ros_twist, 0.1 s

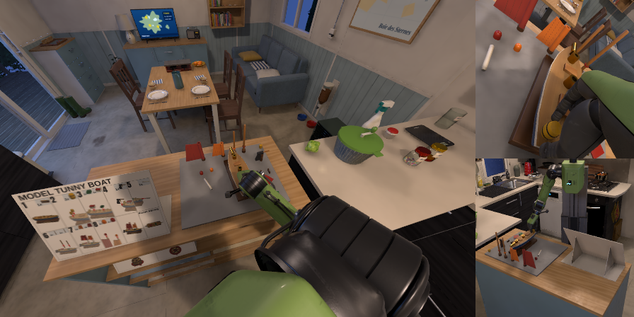R 385 -284 113, -4 -5 -100, 90 -44 -2, 20, tips 15 23 124, 16 70 125, 6 45 68, -10 41 62. Base. Head -37 49. Camera 112 -47 730, 53 -39 -75, -60 -80 0

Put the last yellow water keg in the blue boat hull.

twist: {linear: {x: -0.001, y: 0.006, z: 0.024}, angular: {x: 0.00, y: 0.00, z: 0.00}}
gripper: {position: 0.021}
thumb: {thumb_x: 0.000, thumb_y: 0.000, thumb_z: 0.000}
index: {index_x: 0.000, index_y: 0.000, index_z: 0.000}
middle: {middle_x: 0.000, middle_y: -0.005, middle_z: 0.010}
ring: {ring_x: 0.000, ring_y: 0.000, ring_z: 0.000}
cmd_vel: {linear: {x: 0.000, y: 0.000}, angular: {z: 0.00}}
head: {pan: 0.00, tilt: 0.00}
